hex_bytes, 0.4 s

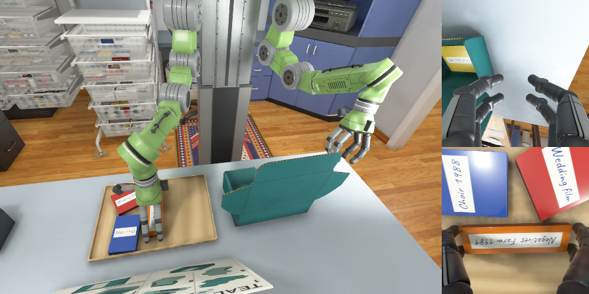R -176 611 388, 0 100 0, -20 0 98, 126, tips 19 -90 136, 18 93 135, -18 91 135, -18 -91 136. L 411 469 518, -16 95 -28, 97 20 12, 39, tips 18 27 147, 18 -27 146, -18 -28 146, -18 27 147. Base. Camera 1500, 3 65 76, 100 -5 0

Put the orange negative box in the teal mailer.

8008008008008008000008008F185380065F88580068787680099287F800800800800800800B04800800800800800800800800800800800800800800800
